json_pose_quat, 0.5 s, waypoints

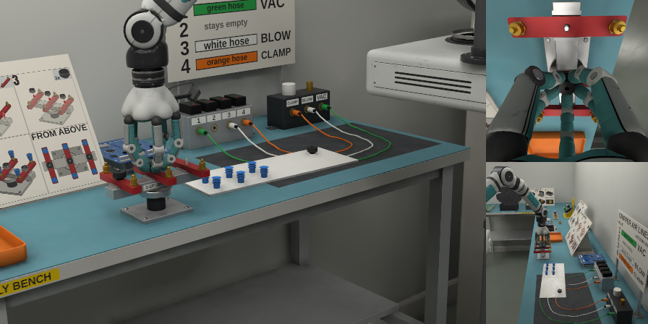R 483 445 979, 0 0 -100, -51 86 0, 19, tips 0 -18 146, 17 -7 147, 10 14 147, -10 14 146, -17 -6 146. Camera -722 1301 1399, 72 -64 -28, -67 -74 -3
{"arm": {"position": [0.483, 0.445, 0.979], "rotation": [0.000, 0.264, -0.964, 0.002], "gripper": 0.019, "thumb": [0.000, -0.018, 0.146], "index": [0.017, -0.007, 0.147], "middle": [0.010, 0.014, 0.147], "ring": [-0.010, 0.014, 0.146], "little": [-0.017, -0.006, 0.146]}}

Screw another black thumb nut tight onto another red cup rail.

{"arm": {"position": [0.483, 0.446, 0.980], "rotation": [-0.001, -0.247, -0.969, 0.002], "gripper": 0.004, "thumb": [0.000, -0.007, 0.141], "index": [0.002, 0.000, 0.138], "middle": [0.003, 0.003, 0.139], "ring": [-0.002, 0.002, 0.139], "little": [-0.005, -0.002, 0.139]}}
